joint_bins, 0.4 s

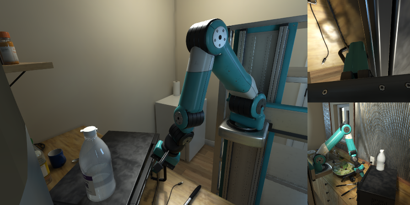R joints 21 39 134 22 -16 -44, 559 -328 219, 22 -46 -86, 37 -78 51, 0. Torso joints 941. Camera 932 2 654, -72 -62 -31, -64 77 -6

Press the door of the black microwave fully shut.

137 130 118 124 132 117 0 128
